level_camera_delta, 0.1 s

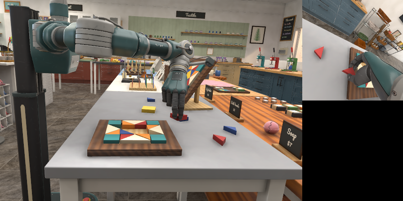R 98 192 674, 1 100 0, -23 0 -97, 18, tips 15 30 124, 24 64 125, 6 63 125, -10 41 57, -21 40 52. Base. Camera 261, 1 22 98, 100 -5 0

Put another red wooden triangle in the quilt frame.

R450500461501527502485t501510497i499495498m500495498r500501499l500500500 B500500500
